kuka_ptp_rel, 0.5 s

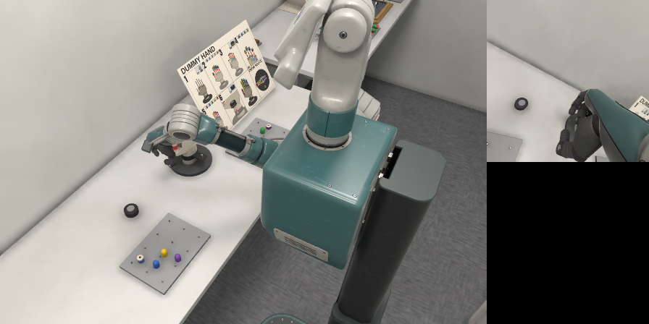R joints 24 17 -28 115 1 -100 43, 531 -100 959, 1 0 -100, 97 -26 1, 17, tips 17 24 107, 17 70 108, 6 43 74, -10 40 66, -21 39 59. Torso joints 776. Base. Camera -84 516 1809, 35 -61 -71, -87 -50 0

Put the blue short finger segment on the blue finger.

PTP_REL {A1 -1.35, A2 -6.23, A3 -11.06, A4 -5.34, A5 -9.85, A6 0.16, A7 11.91}
GRIP(17.1)
